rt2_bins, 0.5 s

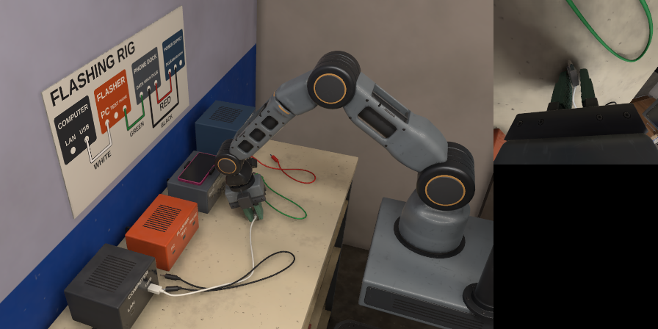R 491 -13 18, -32 -10 -94, -90 -29 33, 17. Base. Camera 161 939 871, 29 -77 -57, -94 -35 0

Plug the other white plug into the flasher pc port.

0 127 128 128 131 120 128 209 128 128 128
